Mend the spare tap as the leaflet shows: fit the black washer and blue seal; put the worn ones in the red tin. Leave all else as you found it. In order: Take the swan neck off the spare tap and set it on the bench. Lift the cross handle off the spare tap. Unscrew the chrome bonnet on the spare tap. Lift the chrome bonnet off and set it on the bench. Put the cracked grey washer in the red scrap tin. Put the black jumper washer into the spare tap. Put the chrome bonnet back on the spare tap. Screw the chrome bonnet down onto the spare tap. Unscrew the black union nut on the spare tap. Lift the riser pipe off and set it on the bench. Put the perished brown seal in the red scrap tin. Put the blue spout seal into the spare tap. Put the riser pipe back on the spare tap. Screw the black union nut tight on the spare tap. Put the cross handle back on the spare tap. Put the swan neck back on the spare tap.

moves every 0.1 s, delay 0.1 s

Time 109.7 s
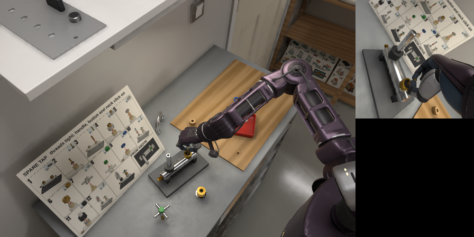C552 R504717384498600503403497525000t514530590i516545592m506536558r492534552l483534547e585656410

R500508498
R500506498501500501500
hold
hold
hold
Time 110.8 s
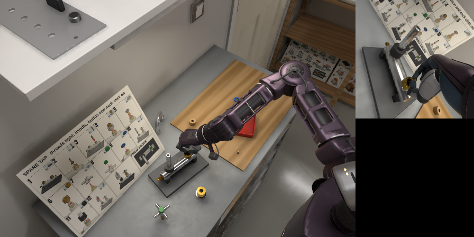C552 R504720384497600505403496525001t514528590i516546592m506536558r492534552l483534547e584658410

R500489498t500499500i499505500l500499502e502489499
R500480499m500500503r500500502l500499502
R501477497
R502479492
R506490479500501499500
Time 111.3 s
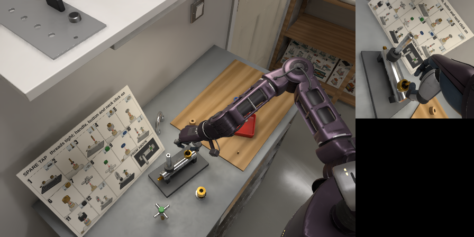C552 R504713384497600504403496525009t514524590i514555592m506536562r492534555l482533549e585653410

R510501465
R513508457499502499500r500500501
R514512456498503499500
R515516458498504498500e474505492
R515520461498504498500e470499487
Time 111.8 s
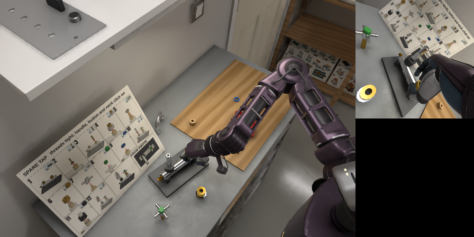C552 R510714367498600503404497528009t514524590i514555592m506536562r492534556l482533550e578653407

R512522469498504498500e471494484
R508520478e476496485
R505511488499502499500e487499492
R502504495e495500497
R500500499500500500500
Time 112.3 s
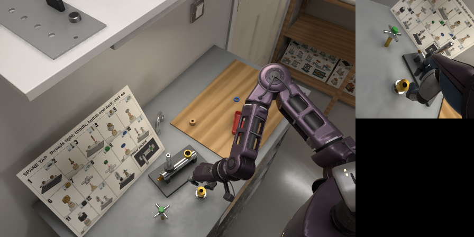C552 R515723353501600500406500534009t514524590i514555592m506536562r492534556l482533550e565652401

hold
R500500499
Rt500498504i500504505m499500504
Rt500489511i500514512m499503519
Rt500477514i502526513m499521536
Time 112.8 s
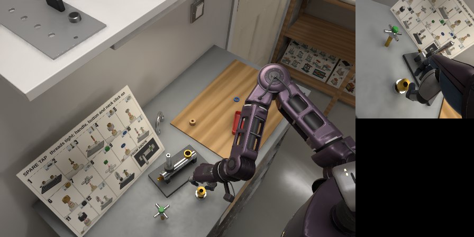C552 R515723353501600500406500534011t514523593i514558596m505536565r492534556l482533550e565652401

Rt500473509i505525507m500541536
Rt499477502i505518500m501548522
Ri504508498m501531506
Rt499494499m501516500
hold
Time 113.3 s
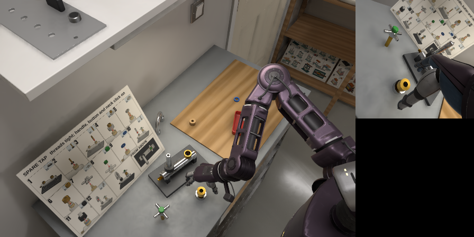C552 R515723353501600500406500534080t513491604i519588605m505585605r492534556l482533550e565652401

hold
R500502498t500506501i500495501m500494500
R500505498t499514501i500488501m500488500e496498497
R500507499t499515501i500489500m500488500e496495497
R500507499t500512500i500493499m500488500e495496495
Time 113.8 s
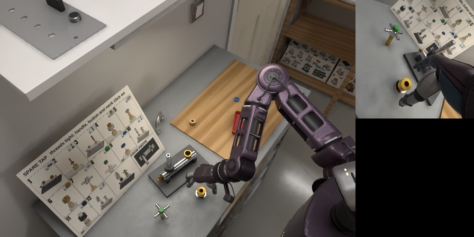C552 R515725353501600500406500534067t513499605i520579607m505580605r492534556l482533550e565652400

R500507499t500505500i500493499m500495500e497501498
R500508499t500504500i500496500m500495500
R500516499i500496500m500497500
R499523498t500504500i500501500m500498500r500500499
R499524498t500499500i500500499r499500500
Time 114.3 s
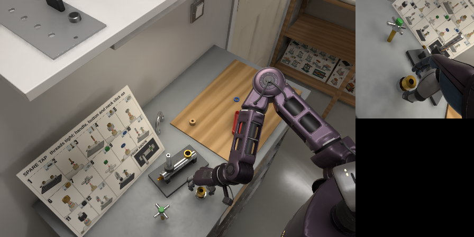C552 R515731353501600500406501534049t512509605i520571605m505571605r492534556l482533550e563654399

R500521499t500503500i500498500m500498500r500500499
R500512499t500499500i500499500m500499500r500500501
Ri500499501r500500501
Rt500499500r500500501
Ri500499500
Rt500504500i500496500m500495500r500500499
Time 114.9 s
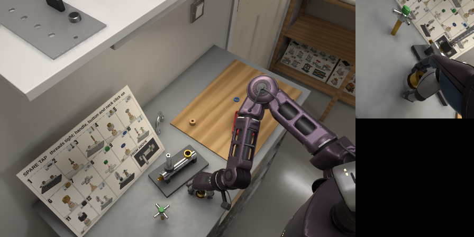C552 R515738353501600500406500534048t512509605i520570606m505569605r492534556l482533550e561661399

R501500499
Rt500505500i500495500m500495500
R500500500500500499500t500504500i500495500m500495500
R500500499t500504500i500494500m500495500
R500500499t500504500i500494500m500495500
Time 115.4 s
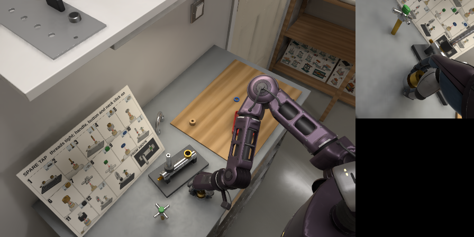C552 R515738353501600500406501534035t513515605i520563606m505562605r492534555l482533550e561661400

Rt500505500i500494500m500497500
Rt500503499i500498499m500498499
Rt501508498i500496498m500497498r500500499l500500499
Rt501513497i499494498m500494498r500500497l500500498
R500499499l501500498
R500496499l501500498
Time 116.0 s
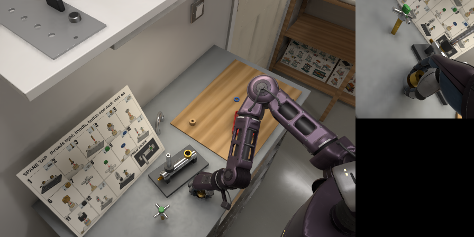C552 R515739353502600500406501534031t513517604i520560605m505560605r492534553l482533548e561661400

R500493498i499493499r500500498l501500498
R500490498r500500498l500500498
R500489498r500500498l500500498
R500491498
R500496499r500500498l500501498
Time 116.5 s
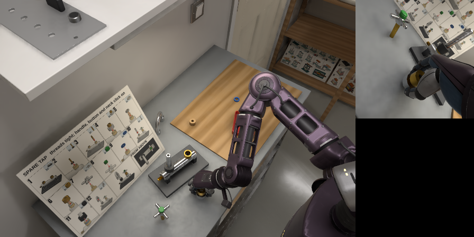C552 R515735353501600500406501534030t513517604i520560605m505560605r492534550l482533545e561658400

hold
hold
R494489508500498500500r500501499l500501499
R489479517500496499500
R489469524500494498500
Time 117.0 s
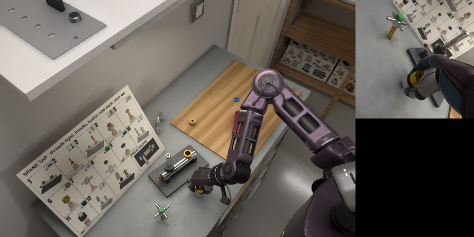C552 R514732356502600500405502532030t513517604i520560605m505560605r492534548l482534543e563656400

R489464529500492497500r499501499e528461503
R490463532500492496500e530463502
R490464534499491496500e528471501
R487469537499491497500e524486504
R483476538499491497500e516500506
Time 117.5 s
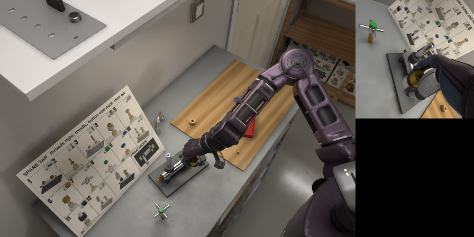C552 R508714373508600500402508518030t513517604i520560605m505560605r491535547l482535543e577639403

R487494529500492497500
R492511517500495498500
R497517506
R500515500501499500500
R501508498
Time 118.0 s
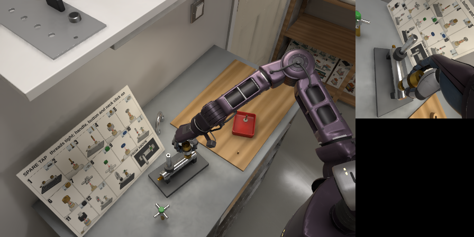C552 R503715384511599500401511509030t513517604i520560605m505560605r491535547l482535543e580643405

hold
R500500498
hold
hold
R501501499
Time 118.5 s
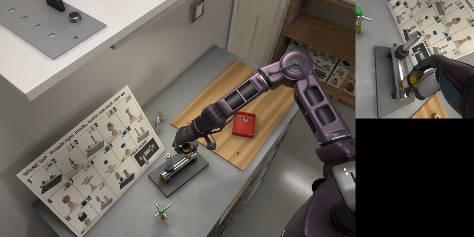C552 R503717384511599500401511508030t513517604i520560605m505560605r491535547l482535543e580644405

R501503499500500501500
R501503498
R501502498
R501501498
hold
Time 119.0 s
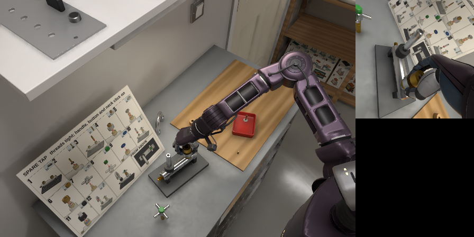C552 R504718384510599500401510508030t513517604i520560605m505560605r491535547l482535543e580645406

R502499498
R502500499
R501500499
R501500498501500502500
R501500498501500504500
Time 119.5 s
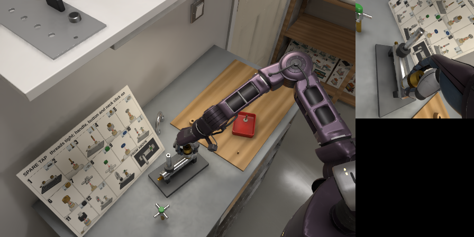C552 R504719384510599500401510508030t513517604i520560605m505560605r491535547l482535543e580645406

R502500499501500505500
R502500499500500505500
R501500499500500505500
R501500498
hold
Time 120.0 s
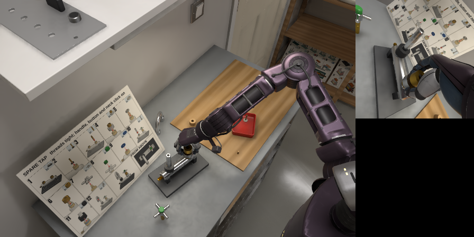C552 R504719384501600501400501508030t513517604i520560605m505560605r491535547l482535543e583647408

hold
R500501499t501509499i500495499m500496499r500501500
R500501499t500503500i500498500m500498500
Rt500499500i500501500m500501500r500499500
Rt500497500i500503500m500503500r500499500
Rt500495500i500505500m500505500
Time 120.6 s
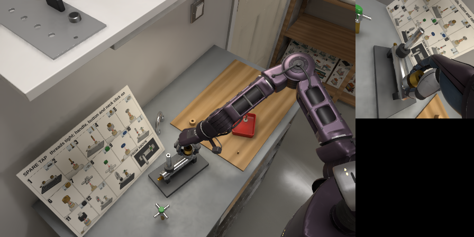C552 R504719384501600501400501508032t513516605i520561606m505561606r491536548l482535543e584648408

R500500499500499500500t500493500i500508500m500508500r500499502l500500502
R500500498500492500500t500496500i500506500m500506500r500499505l500499503
R500500498499485500500t500499500i500503500m500503500l500500504e504503502
R500499498499481500500l500499504
R500498499500482501500r500500502l500500502
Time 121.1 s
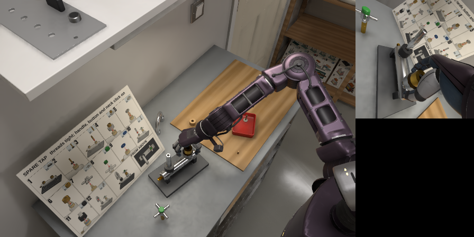C552 R504720383501600501400501497046t513510604i520569606m505569606r492534552l482534546e584648408

R500498499500488501500r500500502l500500501
R500499499500494500500l500500501
Rr500500502
hold
hold
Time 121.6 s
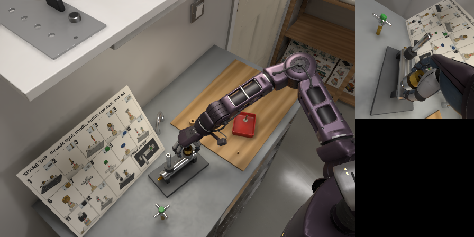C552 R504719383501600500402501479046t513510605i520569606m505569606r492534554l481534549e585649409

R500500499500501500500t500512500i500488500m500488500l501499501
R500500498500503500500
R500500498500504500500t500511500i500488500m500488500
R501500498500506500500t501506499i499498499m500498498
R502501498500518499500t502518495i498494497m499493496r500500498l500500498e501512503
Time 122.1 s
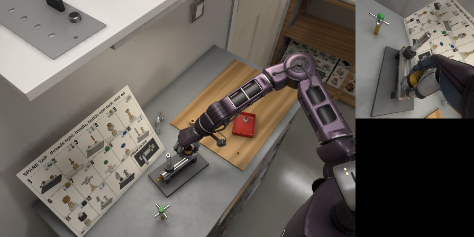C552 R504719383501600500401501483031t512516605i521560606m506560607r492534555l482533550e585649409

R502501498501532499500t504528490i498489496m499488494e500521505
R500499499501542500500i498487496m499486494r500500497l501500498
R499499499501549500500t505527490i498483495m500483494l501501498
R499499499500554500500i498483496r500500498e465492486
R499499498500557501500t503527490m500484495r500500498l500500498e454475474
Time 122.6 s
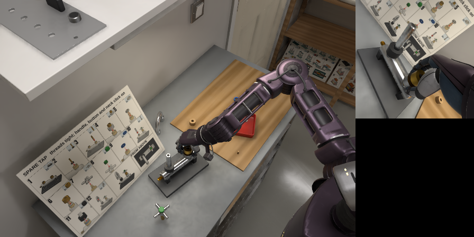C552 R505720384502600499413502549028t513519604i520560605m505561605r492534552l483533547e581654409

R500499498501557500500t503528490r500500498l500500498e449461461
R500499499501557499500e450460452
R500499499501557499500r500500498l500500498e453467447
R501499500501557499500e459478448
R501498499501550499500e469488457
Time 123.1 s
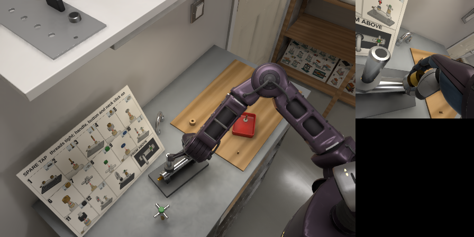C552 R505720384500600499498501600028t512519604i521559605m505560605r492533550l482534544e557638388

R500498499501530500500m500486495r500501499l500501499
hold
R501498499500501500500
hold
Rt505529490r500501499l500501499
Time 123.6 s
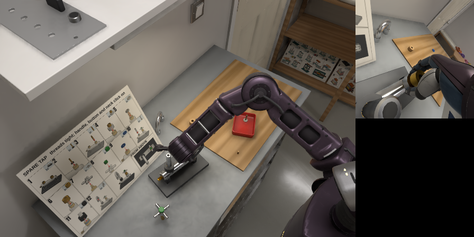C552 R506720383500600499534501594028t511519604i521559605m505560605r492534548l482534543e548636377

hold
hold
R501498499
R501498500r499501499
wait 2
R501498499500499500500t503520495i498490498m500491497
R501498499500494500500t501505499i499498499m500498499
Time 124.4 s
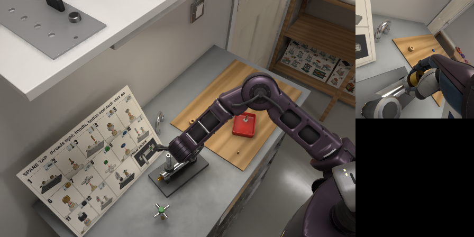C552 R506720383500600499534501594028t512518604i521559605m505560605r491536547l482535542e549636377

R501498499500478500500t500499500i500501500m500501500
R501498499500462500500t499497500i500503500m500504500
R501499499500454500500t499494500i500506500m500507500r500499501l500500501e525494524
R502500499500452500500t499493499i500508500m500508500l500500503e531504534
R501500499499452501500t500496500i500505500m501504500r500499505l500499503e536511539
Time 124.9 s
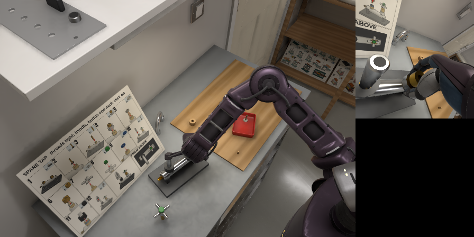C552 R506719384501600500487501599037t512514605i521563605m505564605r491536547l481535542e555633383

R500500498499452500500t501499500i499502500l500499503e541523544
R500500498500452500500l500499502e544530543
R500500499500453501500r501498503l501498503e543530535
R500500499499452501500t500501500r501499503l501498503e539522525
R501501499499453500500e532516517
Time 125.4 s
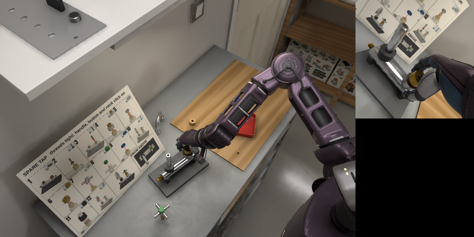C552 R505719384502600500415501553045t513510604i520568605m505568605r491534552l481534547e575644403

R500500499500458500500
R500500499499464500500r499500501l500500501
R499499499499470500500
R499499500500482501500
hold
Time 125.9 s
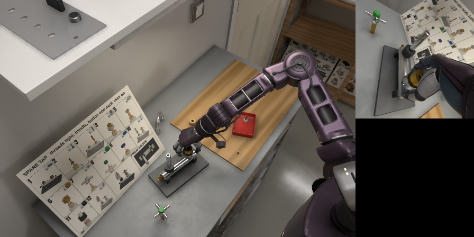C552 R505719383502600500401502484044t513511604i520568605m505568605r491533555l482532550e584646407

R500500499
hold
hold
hold
hold
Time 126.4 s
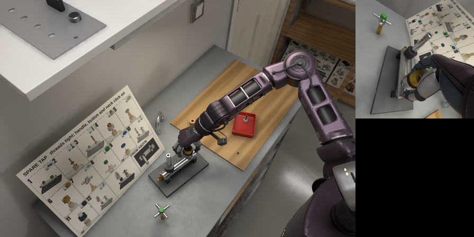C552 R504719384501600501402501479044t513511604i520568605m505568605r491533555l482532550e584646408

R500501498
hold
hold
Rt500501500i500499500m500499500
R500499499500502500500t500512500i500488500m500488500
R500499499500503500500m500488500e502504502
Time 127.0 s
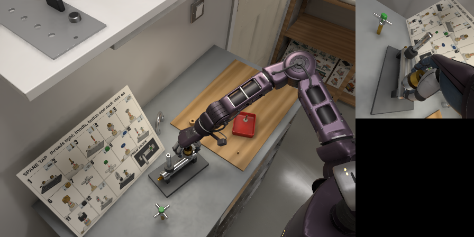C552 R504720383501600501402501479043t513511604i520567605m505567605r491533555l482532550e584646408

R500499499500503500500t500508500i500492500m500492500e503506503
R501500498500506500500t501506498i499497498m500498498e503507503
R502501498500519500500t502518495i499493497m499494496r500501498l501501498e502514504
R501500498500532500500t504528490i498487496m499488494r500500497e500521505
R500499499500541500500t504526491
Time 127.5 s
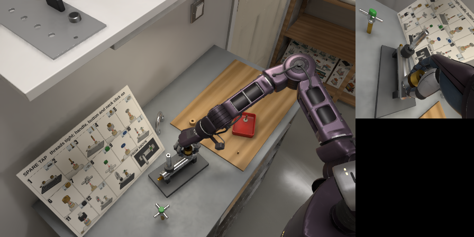C552 R504720384502600500400502500030t512519604i520562605m505562605r491534554l482533549e585650409

R500499499501549500500t504527491i498483496m500485495r500500498l500500498
R499499498501554500500r500500498e465491486
R499499498500556500500r500500498l500500498e454474473
R499499498501557500500r500500498l501501498e449462461
R500499498501557500500e449461451
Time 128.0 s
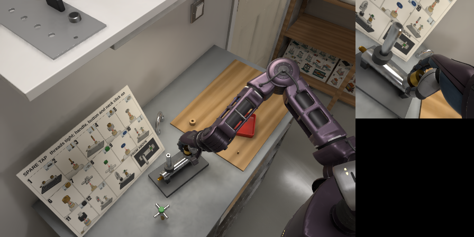C552 R505720384501600498440502580029t511519604i520561605m506560605r491533551l482533546e572649404

R500499499501557499500t505528490r500501498l500501498e454467447
R500499500501557499500e460478449
R500498499501551500500e468489457
R500498499501529500500t505528490m499487496r500501499l500501499
R500498500500510500500
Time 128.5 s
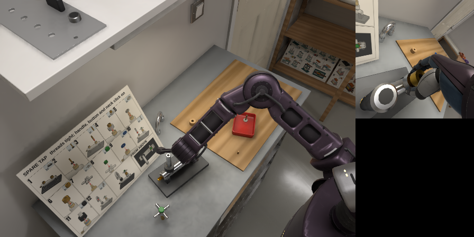C552 R506720383500600500531500595029t511519604i520561605m506560605r492534548l482535544e550636379

Rt506527490i498485496r500501499
Rt506526491r500501499
R500499499t503518495i499490498m500492497
R500499499500498500500t500505500i500498500m500498500r500499500
R500499499500491500500t499499500i500501500m500502500r500499501e503494499
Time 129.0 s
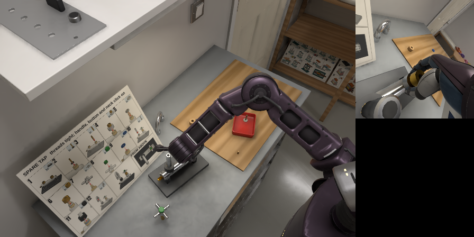C552 R506720383500600499534501594029t512518604i520561605m505560605r492536547l482535543e548636377

R500500500500475500500t499497500i500503500m500504500
R501500499500460500500t500493500i500506500m500507500r500500501l500500501e519492517
R502500498500453500500t500492500i500507500m500508500r500499503l500498502e528502533
R501499499500452500500t501495500i500504500m500504500l501497503e532506536
R500500499499452500500t501499500l500499503e537514540
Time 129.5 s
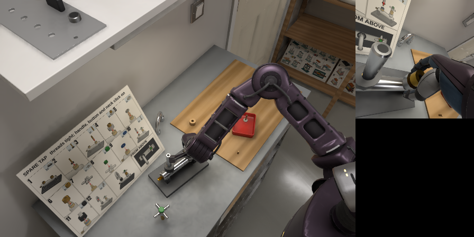C552 R505720384501600500474501597045t512510605i520568605m505568605r492534550l482534544e556633384

R500500498499453500500t501501500r500501504l500500503e541524543
R501500499499453501500t500502500l500500502e545530541
R501500499500453501500t500501500e542526532
R500500499500453500500r500500502l500500501e536518522
R499500499500454500500l500500501e528511514
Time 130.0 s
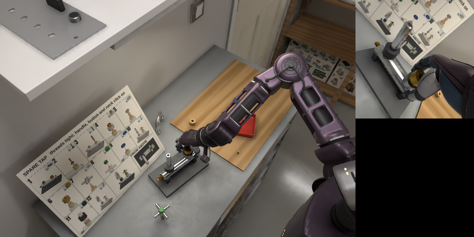C552 R505720384501600501410501543045t512511605i520568605m505568605r492535554l482533548e576644404

R500500499499460500500l500500501
R500500500499466500500r500499501l501500502
R499499500499472500500e504500501
R499499500500484501500
R500500499500495501500
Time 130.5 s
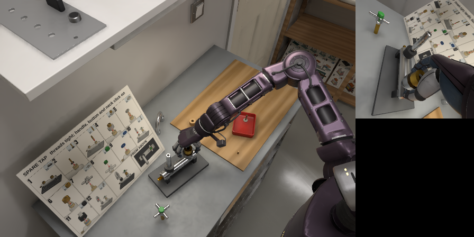C552 R504720383501600501402501480045t512511605i520568605m505568605r492534556l482533550e584646407

hold
hold
R500499499500501500500t500507500i500493500m500493500
R500499499500503500500t500512500i500488500m500488500e502504502
R500499499500504500500t500512500i500488500m500488500e503507503
R500500498500506500500t500502499i499498499m500499499r500500499l500500499e503507503
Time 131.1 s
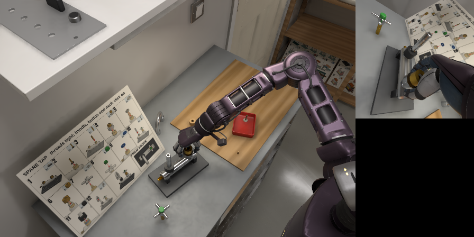C552 R504720384501600501402501480033t512516605i520562606m505562605r492534556l482533550e585647408

R501501498500518499500t501513496i498494498m500496497r500500498l500500498e502514504
R501501498500532499500t503524492i498489497m500491496r500500497e499521505
R500500499500542500500t505528490i498486496m500487495l500500498
R500499498501549501500t505528490i498483495m500485495r500500497l500500498
R500499497501554500500e464492485
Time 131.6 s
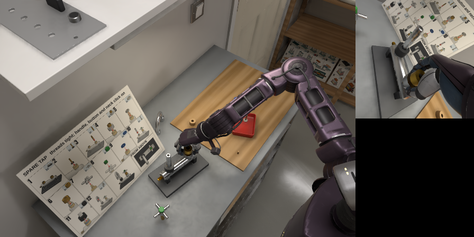C552 R505720384502600500403502522029t512519604i520561605m505561605r492534553l482533548e584654410

R499499497500556500500i498483496r500500498l501500498e453474473
R499499497501556500500r500500498e449460461
R500499498501557499500e448460451
R500499498501558499500t506528490r500500498l500500498e453466446
R500499499501557499500e459478448
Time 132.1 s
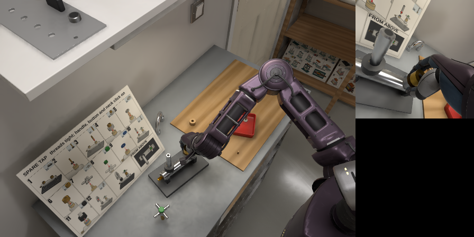C552 R505720384501600499467501595028t511519604i520561605m505560605r492533550l483533546e561641394

R500499499501550500500e468489457
R499499499500529500500
R500499499500511500500r499501499l500501499
R500499499
hold
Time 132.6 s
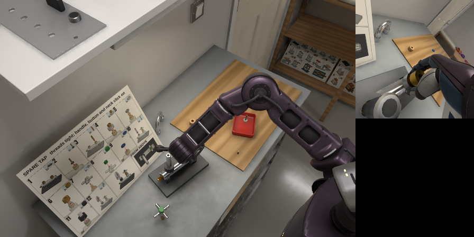C552 R506720383500600499534500594028t512519604i520560605m505560605r492534549l482534544e549636378

hold
R500499499500498500500t505526491i498486496m499488496r500501499
R500499499500494500500t502512498i499493499m500494499
R500499500500478500500t500499500i500501500m500501500r500499500e508490503
R500500500500462500500t499498500i500502500m501503500r500499501
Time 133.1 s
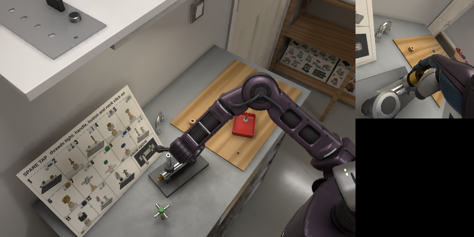C552 R506720383500600500531500595029t513519604i520561606m505560605r491535547l482534543e549636378

R500500499499454500500t500496500i500504500m500505500e525496525
R500500499499452500500t500492500i500508500m500509500r500500503l500500501e532507537
R500500499500453500500t500494500i500505500l500499504e535513540
R501500498500452500500t500497500m500502500r500500505e540523544
R501500499500453500500e544530543
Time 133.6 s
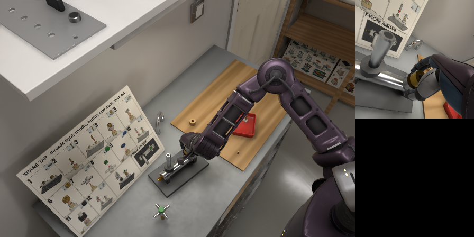C552 R505720384502600500446501584046t512510605i520568606m505569605r492534551l482534546e566638396

R501500500500453500500i500499500r500500503l500500501e543530535
R501500500499453500500t500501500l500500501
R500500499499454501500r500500502l500500501e532514517
R500500498499459501500l500500501
R500501499499465500500l500500501
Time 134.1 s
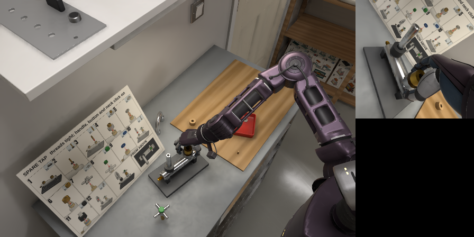C552 R505720383502600501402501521044t512511605i520568606m505568605r492533554l482533548e581647407

R499500500500470500500l500500501
R498499500500482501500
R499499499500493501500l501500501
hold
hold
